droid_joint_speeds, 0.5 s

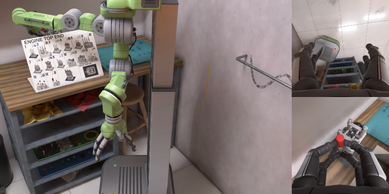R joints 13 37 44 13 -9 -118 -141, 593 -506 1017, -22 -72 -66, -96 29 0, 13, tips 18 -14 147, 18 15 146, -18 6 146, -18 -6 146. L joints 87 -62 94 76 128 138 -118, 96 469 924, 0 0 -100, 93 37 0, 126, tips 18 74 147, 18 -74 147, -18 -74 147, -18 74 147. Torso joints 733. Base. Camera 22 1412 1782, -4 -84 -54, -100 3 2

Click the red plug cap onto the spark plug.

[0.00, 0.00, -0.05, -0.01, -0.03, 0.06, 0.02, 1.00, 0.000, 0.012, -0.008, 0.000, -0.019, -0.010, 0.000, -0.017, -0.010, 0.000, 0.017, -0.010, 0.00, 0.00, 0.00, 0.00, 0.00, 0.00, 0.00, 0.00, 0.000, 0.000, 0.000, 0.000, 0.000, 0.000, 0.000, 0.000, 0.000, 0.000, 0.000, 0.000, 0.000, 0.000, 0.000, 0.000]
